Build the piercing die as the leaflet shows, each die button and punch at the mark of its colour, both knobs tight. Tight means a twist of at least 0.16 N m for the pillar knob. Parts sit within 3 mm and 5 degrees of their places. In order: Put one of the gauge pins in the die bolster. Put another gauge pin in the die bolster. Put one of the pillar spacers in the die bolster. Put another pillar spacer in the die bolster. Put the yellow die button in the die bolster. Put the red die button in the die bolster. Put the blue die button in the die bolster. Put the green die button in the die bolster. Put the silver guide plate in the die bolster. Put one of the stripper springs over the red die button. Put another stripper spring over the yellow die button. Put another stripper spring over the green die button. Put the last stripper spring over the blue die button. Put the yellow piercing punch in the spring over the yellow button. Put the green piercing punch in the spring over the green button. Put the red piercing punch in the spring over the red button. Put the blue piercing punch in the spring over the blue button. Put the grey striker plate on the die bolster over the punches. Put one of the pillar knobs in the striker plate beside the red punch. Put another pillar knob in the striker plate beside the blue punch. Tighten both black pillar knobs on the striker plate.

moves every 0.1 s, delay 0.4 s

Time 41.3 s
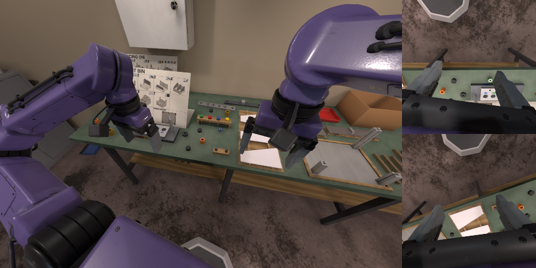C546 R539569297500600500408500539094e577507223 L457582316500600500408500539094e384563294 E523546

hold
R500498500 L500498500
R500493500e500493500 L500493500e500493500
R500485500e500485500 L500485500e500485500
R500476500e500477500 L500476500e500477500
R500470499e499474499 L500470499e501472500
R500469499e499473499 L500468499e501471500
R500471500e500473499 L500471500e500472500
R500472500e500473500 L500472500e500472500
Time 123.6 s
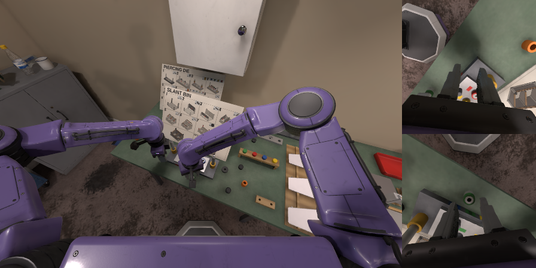C552 R490658311500600500405500469037e558553305 L455649329500600500487500599031e389565288 E500552

hold
hold
hold
R500500500501500500463
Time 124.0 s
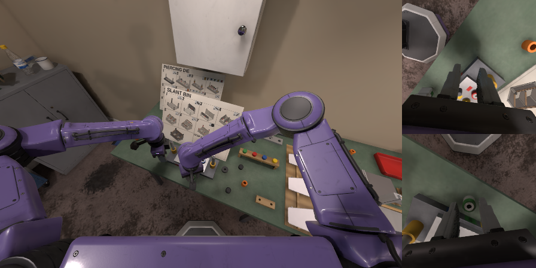C552 R490664310500600499405500469037e556557306 L455649329500600500487500599031e389565288 E500552

hold
hold
hold
hold
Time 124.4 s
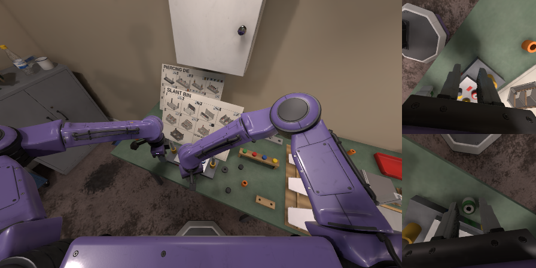C552 R490665310500600499405500469037e555558306 L455649329500600500487500599031e389565288 E500552

R500495500
R500490500e506497500
R500482500
R501478500
R500478500
R501482500
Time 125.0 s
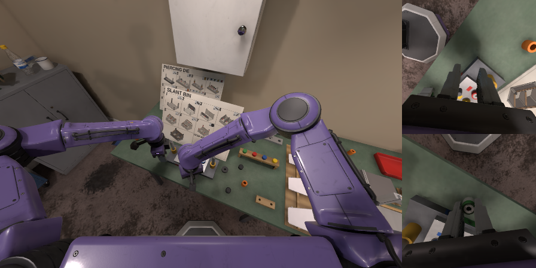C552 R490665310500600500405500469022e555557306 L455649329500600500487500599031e389565288 E500552

R500489500
hold
hold
hold
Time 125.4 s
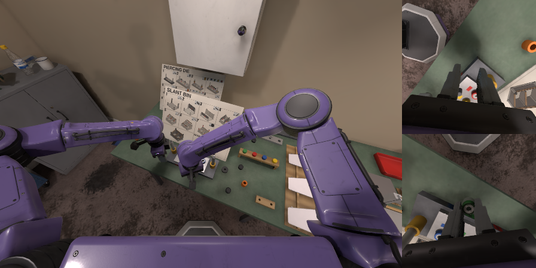C552 R490658310500600500405500469022e557554306 L455649329500600500487500599031e389565288 E500552

R501495504500499500500
R502490509499497500500
R503483520499492500500
R505481530499488500500e516505502
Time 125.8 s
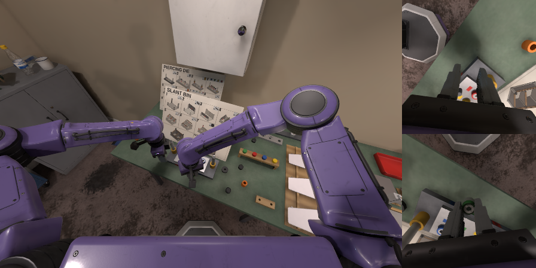C552 R490656310500600500405500469022e558552305 L455649329500600500487500599031e389565288 E500552

R506485539500484500500e515510503
R507493543500482500500e512517505
R507505542500482500500
R506513537500484500500
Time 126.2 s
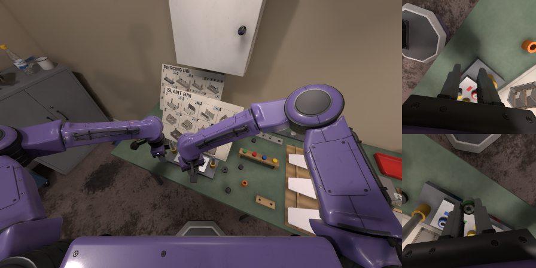C552 R491652314500600499407500464022e560552305 L455649329500600500487500599031e389565288 E500552

R504517526500489500500
R502514515501494500500
R501509506501497500500
hold
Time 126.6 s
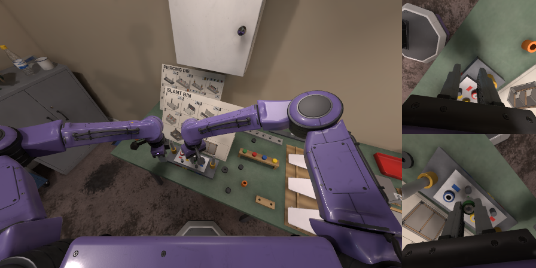C552 R493650328500600499416500446022e564556306 L455649329500600500487500599031e389565288 E500552

hold
hold
R500501499
R500503500
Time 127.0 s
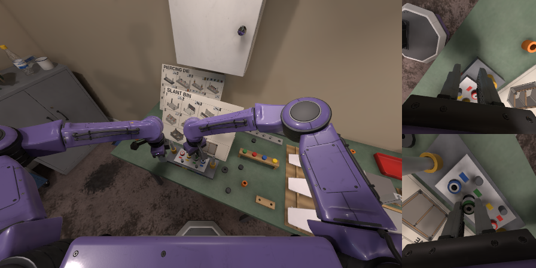C552 R494655334501600499421500439022e564562307 L455649329500600500487500599031e389565288 E500552

R500507500
R500509500
R500511499
R500510500501500501500e501507501
R500509500e501507501
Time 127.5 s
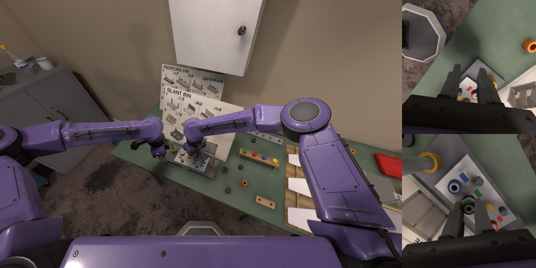C552 R494656334501600499421500439022e563562308 L455649329500600500487500599031e389565288 E500552

R500506500e501506501
hold
R500502500
hold
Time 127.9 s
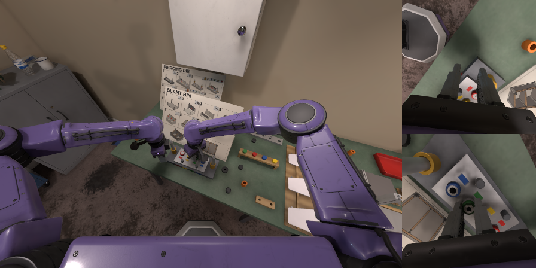C552 R494659334500600499421500439022e563564308 L455649329500600500487500599031e389565288 E500552

hold
R500502500500500500515
R500502500500500500509
hold
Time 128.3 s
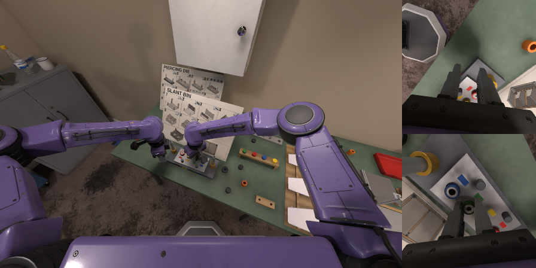C552 R494660334500600500421500439022e563565308 L455649329500600500487500599031e389565288 E500552

hold
R500497500
R500492500
R503483499
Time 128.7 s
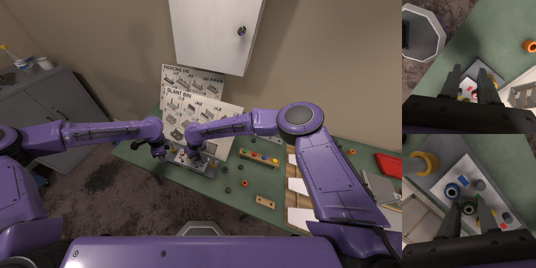C552 R494661334500600500421500439031e563566308 L455650329500600500487500599031e389565288 E500552

R507473499
R516463498500498500500e523477494
R526456497500497500500e532474491
R535452496499496500506e540472487
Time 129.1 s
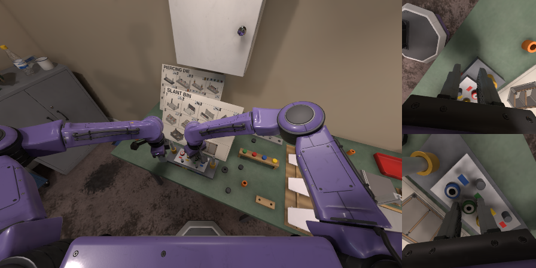C552 R494660334500600500421500439031e563565308 L455649329500600500487500599031e389565288 E500552

R541450496499496499500e544472483
R546455497499495499508e546477481
R551465498499494499500e548484479
R556479501499493499510e549493478
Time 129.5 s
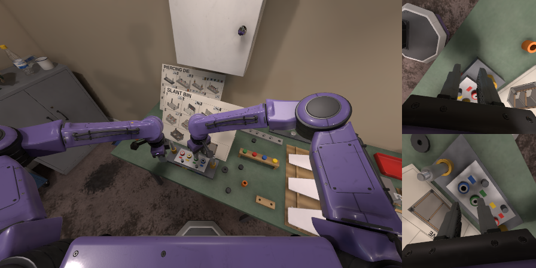C552 R500647333500600501422500437035e570558306 L455649329500600500487500599031e389565288 E500552

R561494503499493500500e550503477
R564506507500493500509e548511477
R564514511500493499500e544516478
R563517515500493499500e537519480
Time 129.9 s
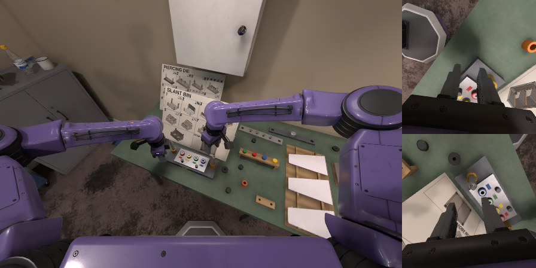C552 R515632332500600500426500433055e585549300 L455649329500600500487500599031e389565288 E500552

R561520518499493499500e533521481
R560520522499493499500e527519483
R558520526500493499500e521520487
R556521530500493499505
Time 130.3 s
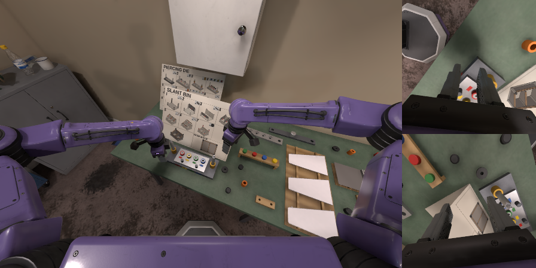C552 R536634335499600500432500427064e602552292 L455649329500600500487500599031e389565288 E500552

R554521534500493500500
R551521538500494500500
R549521541501494500497
R545521544501493499500
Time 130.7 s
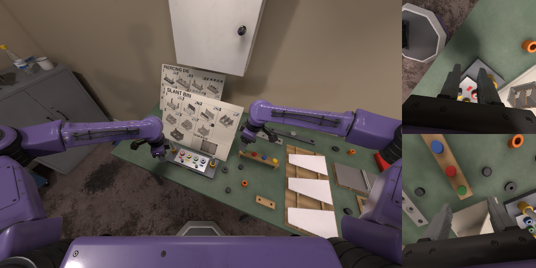C552 R556641343500600500438499421064e612559286 L455649329500600500487500599031e389565288 E500552

R543521547501493499500e484522518
R539521549501493499500
R536520549501494500500
R529517543501494500500
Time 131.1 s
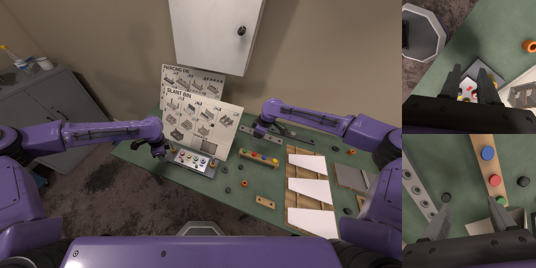C552 R574648356499600499445499417066e613565286 L455649329500600500487500599031e389565288 E500552

R521513533
R511508521502497500500
R505504511
hold
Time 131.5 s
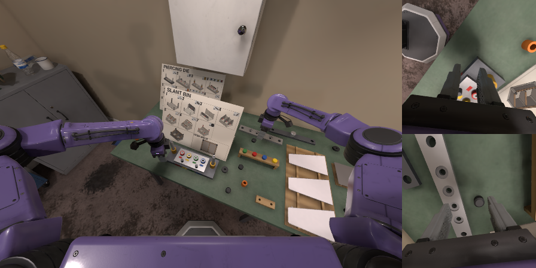C552 R588655372500600498452499412066e606572294 L455649329500600500487500599031e389565288 E500552

hold
hold
hold
hold
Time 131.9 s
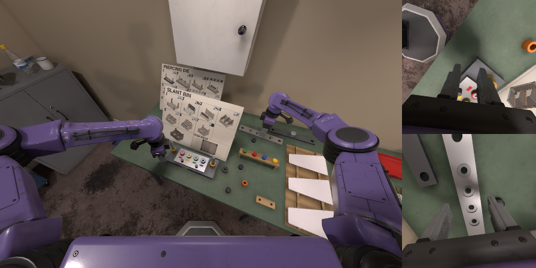C552 R592658379499600499455499411066e598578299 L455649329500600500487500599031e389565288 E500552

R498504499
R498509499
R497519498
R498524499
R498524499500500499500
R499518499
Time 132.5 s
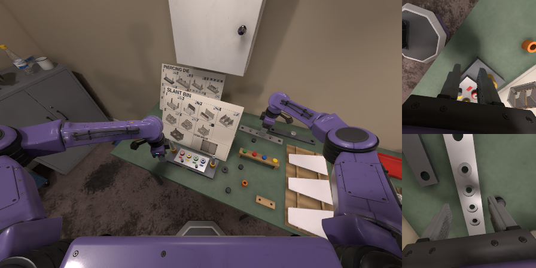C552 R592658379500600500455500411066e598578299 L455649329500600500487500599031e389565288 E500552

R500510500
hold
R500501500
hold
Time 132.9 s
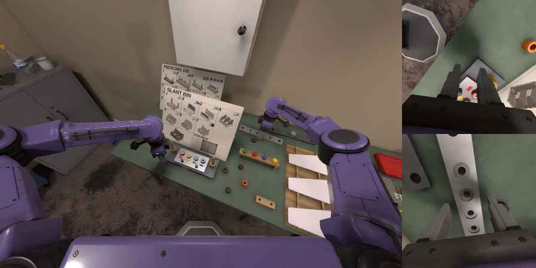C552 R591665378500600500455500411066e596581300 L455649329500600500487500599031e389565288 E500552

R500500500500500500460
R500499500500500500460
R500499500500500500460
R500500500500500500490
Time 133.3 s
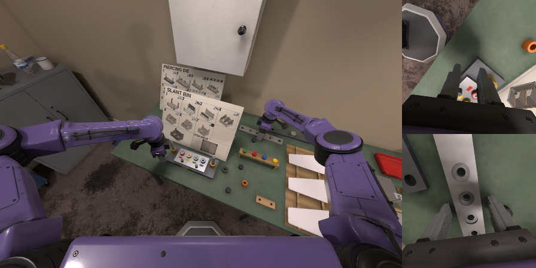C552 R591668378500600500455500411066e595583300 L455649329500600500487500599031e389565288 E500552

R500499500500500500490
R500495500500500500490
R500490500
R500481500
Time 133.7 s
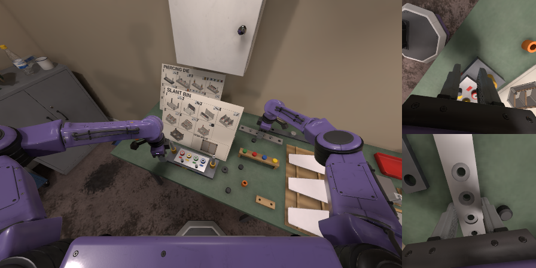C552 R591668378500600500455500411044e595583300 L455649329500600500487500599031e389565288 E500552

R499473500e509488495
R498471499
R499472499
R499481499
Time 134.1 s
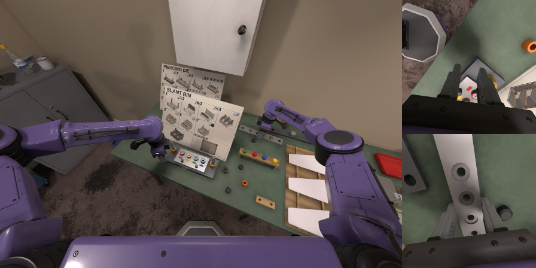C552 R591667378500600500455500411044e595582300 L455649329500600500487500599031e388565287 E500552

hold
hold
hold
hold
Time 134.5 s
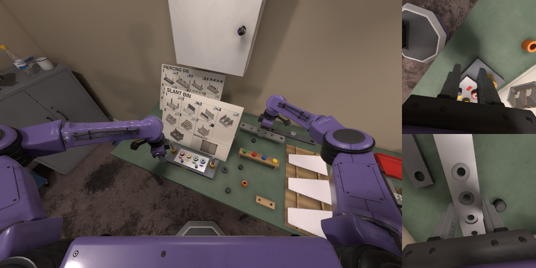C552 R591660378501600500455500411044e598579299 L455649329500600500487500599031e389565288 E500552

hold
R499495499
R499494498
hold
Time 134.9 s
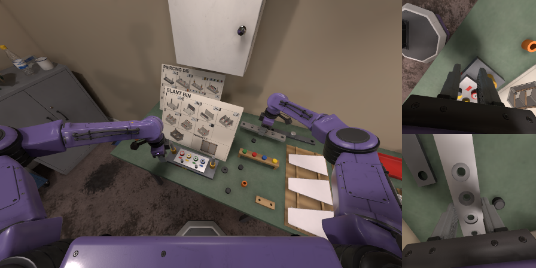C552 R591659378500600500455500411044e598578298 L455649329500600500487500599031e388565287 E500552

hold
hold
hold
R498492493
R497488484
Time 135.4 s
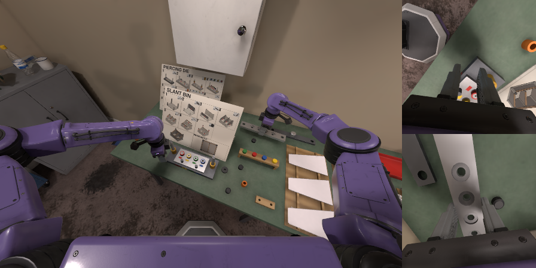C552 R591658378500600500455500411044e599578298 L455649329500600500487500599031e388565287 E500552

R495480469
R493474455
R490469445500499501500e544476460
R488467440e542482456
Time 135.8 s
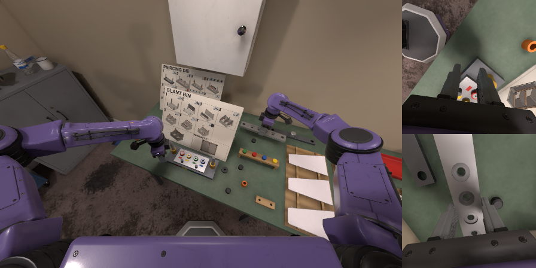C552 R591658377500600500455500411044e599577297 L455650329500600500487500599031e388565287 E500552

R485466439
R482466439500498500500
R477467441
R472468443499498500500
